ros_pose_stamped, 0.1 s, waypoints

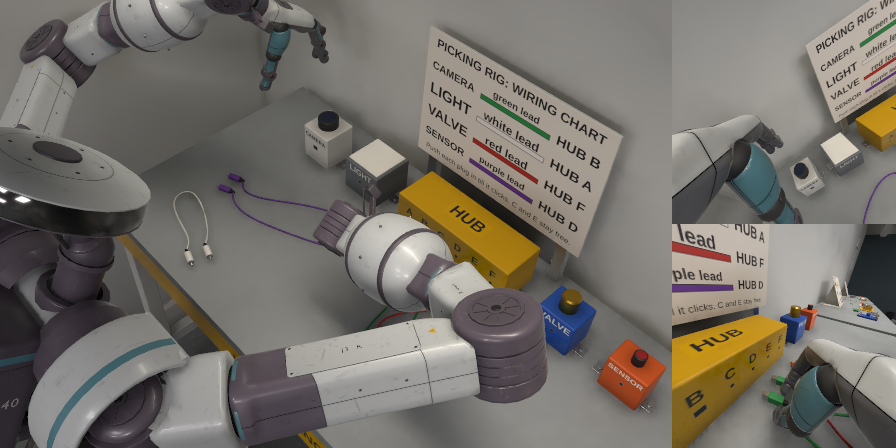R 709 -172 24, 42 5 -91, 27 -96 8, 9, tips 22 37 153, 23 79 154, 8 54 92. L 723 242 305, 0 0 -100, -100 0 0, 119, tips 22 14 152, 30 -130 154, 6 -130 154. Base. Camera -36 -740 1209, 45 50 -74, 75 -66 0
right_pose: {position: {x: 0.7087, y: -0.1723, z: 0.0239}, orientation: {x: 0.966, y: 0.140, z: 0.217, w: 0.007}}
right_gripper: {position: 0.0091}
right_thumb: {thumb_x: 0.0216, thumb_y: 0.0372, thumb_z: 0.1529}
right_index: {index_x: 0.0233, index_y: 0.0789, index_z: 0.1545}
right_middle: {middle_x: 0.0084, middle_y: 0.0543, middle_z: 0.0925}
left_pose: {position: {x: 0.7233, y: 0.2416, z: 0.3051}, orientation: {x: -0.707, y: 0.707, z: 0.000, w: 0.000}}
left_gripper: {position: 0.1190}
left_thumb: {thumb_x: 0.0215, thumb_y: 0.0136, thumb_z: 0.1519}
left_index: {index_x: 0.0299, index_y: -0.1296, index_z: 0.1536}
left_middle: {middle_x: 0.0058, middle_y: -0.1301, middle_z: 0.1545}
base: {forward: 0.0000, left: 0.0000, turn_left: 0.000}

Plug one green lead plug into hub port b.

right_pose: {position: {x: 0.7088, y: -0.1726, z: 0.0186}, orientation: {x: 0.966, y: 0.140, z: 0.218, w: 0.007}}
right_gripper: {position: 0.0088}
right_thumb: {thumb_x: 0.0217, thumb_y: 0.0370, thumb_z: 0.1529}
right_index: {index_x: 0.0237, index_y: 0.0794, index_z: 0.1546}
right_middle: {middle_x: 0.0083, middle_y: 0.0543, middle_z: 0.0932}
left_pose: {position: {x: 0.7233, y: 0.2416, z: 0.3050}, orientation: {x: -0.707, y: 0.707, z: 0.000, w: 0.000}}
base: {forward: -0.0002, left: -0.0001, turn_left: 0.000}
